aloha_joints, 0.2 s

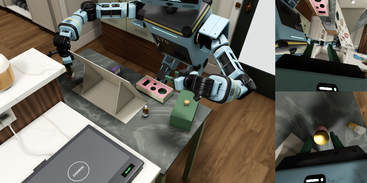R joints 125 49 -102 73 -85 83 -131, 604 -390 53, 0 0 -100, -43 -90 0, 58. L joints 97 56 -40 89 141 -98 118, 470 256 281, -29 -86 -42, 95 -32 0, 45. Torso joints 355. Base. Camera 1226 692 1022, -54 -46 -70, -65 76 0
[1.693, 0.970, -0.695, 1.550, 2.453, -1.713, 2.064, 0.41, 2.185, 0.856, -1.780, 1.281, -1.481, 1.444, -2.283, 0.53, 0.355, 0.000, 0.000, 0.000]

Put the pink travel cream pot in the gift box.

[1.693, 0.970, -0.695, 1.550, 2.453, -1.712, 2.064, 0.41, 2.184, 0.856, -1.779, 1.280, -1.481, 1.443, -2.283, 0.48, 0.355, 0.000, 0.000, 0.000]
